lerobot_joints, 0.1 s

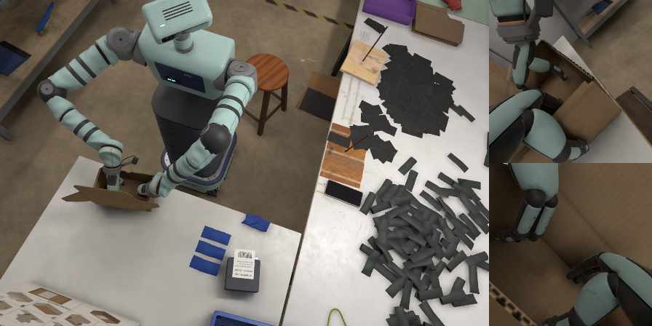R joints 79 52 -84 106 54 -69 99, 549 -112 764, 1 1 -100, 98 18 1, 61, tips 13 2 104, 18 74 106, 3 78 105. L joints 118 29 -132 86 -11 17 107, 520 7 776, -2 10 -99, -18 98 10, 23, tips 13 -21 104, 18 -55 104, 4 -56 104. Torso joints 175. Base. Camera 819 379 1992, -42 -4 -91, -30 95 10
{"right_j1.pos": 78.6, "right_j2.pos": 52.4, "right_j3.pos": -83.9, "right_j4.pos": 106.0, "right_j5.pos": 54.4, "right_j6.pos": -68.9, "right_j7.pos": 98.7, "right_grip.pos": 76, "right_thumb_x.pos": 13.1, "right_thumb_y.pos": 1.6, "right_thumb_z.pos": 104.0, "right_index_x.pos": 17.5, "right_index_y.pos": 73.5, "right_index_z.pos": 105.8, "right_middle_x.pos": 3.1, "right_middle_y.pos": 77.7, "right_middle_z.pos": 104.9, "left_j1.pos": 117.7, "left_j2.pos": 29.2, "left_j3.pos": -132.4, "left_j4.pos": 86.5, "left_j5.pos": -11.3, "left_j6.pos": 17.4, "left_j7.pos": 107.3, "left_grip.pos": 28, "left_thumb_x.pos": 12.7, "left_thumb_y.pos": -20.6, "left_thumb_z.pos": 104.0, "left_index_x.pos": 18.1, "left_index_y.pos": -55.5, "left_index_z.pos": 104.0, "left_middle_x.pos": 3.5, "left_middle_y.pos": -56.1, "left_middle_z.pos": 104.2, "t1.pos": 175.1, "forward.pos": 0.0, "left.pos": 0.0, "turn_left.pos": 0.0}

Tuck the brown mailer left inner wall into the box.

{"right_j1.pos": 78.2, "right_j2.pos": 51.9, "right_j3.pos": -84.3, "right_j4.pos": 105.0, "right_j5.pos": 54.2, "right_j6.pos": -68.4, "right_j7.pos": 98.2, "right_grip.pos": 76, "right_thumb_x.pos": 13.1, "right_thumb_y.pos": 3.0, "right_thumb_z.pos": 104.2, "right_index_x.pos": 17.5, "right_index_y.pos": 76.2, "right_index_z.pos": 105.8, "right_middle_x.pos": 3.1, "right_middle_y.pos": 75.9, "right_middle_z.pos": 105.7, "left_j1.pos": 117.5, "left_j2.pos": 29.3, "left_j3.pos": -132.5, "left_j4.pos": 86.6, "left_j5.pos": -11.3, "left_j6.pos": 17.5, "left_j7.pos": 107.1, "left_grip.pos": 0, "left_thumb_x.pos": 16.2, "left_thumb_y.pos": -52.2, "left_thumb_z.pos": 91.5, "left_index_x.pos": 17.0, "left_index_y.pos": -37.3, "left_index_z.pos": 97.9, "left_middle_x.pos": 3.5, "left_middle_y.pos": -46.4, "left_middle_z.pos": 101.2, "t1.pos": 174.3, "forward.pos": -0.1, "left.pos": 0.0, "turn_left.pos": 0.0}
